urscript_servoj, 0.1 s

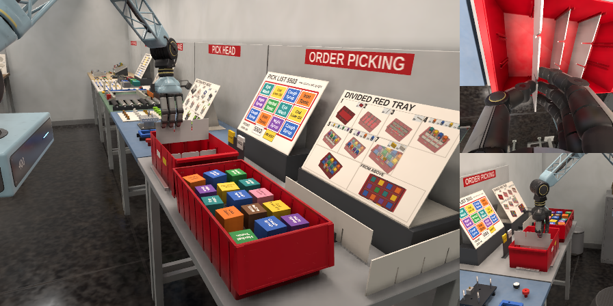R joints -60 47 -8 83 0 55 134, 522 596 201, 4 -13 -99, 16 -98 14, 0, tips 0 -11 175, 30 9 177, 0 9 178, -30 9 177. Torso joints 629. Base. Camera 380 -726 508, 27 91 -31, 96 -28 2
servoj([-1.0411, 0.8265, -0.1428, 1.4432, -0.0032, 0.9645, 2.3448])
rq_move(255)
set_thumb([0.000, -0.011, 0.175])
set_index([0.030, 0.009, 0.177])
set_middle([0.000, 0.009, 0.178])
set_ring([-0.030, 0.009, 0.177])
set_torso([0.629])
set_base([0.000, 0.000, 0.0000])

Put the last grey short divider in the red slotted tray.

servoj([-1.0418, 0.8372, -0.1435, 1.4472, -0.0005, 0.9442, 2.3492])
set_thumb([0.000, 0.010, 0.163])
set_index([0.030, -0.002, 0.172])
set_middle([0.000, -0.004, 0.172])
set_ring([-0.030, -0.003, 0.172])
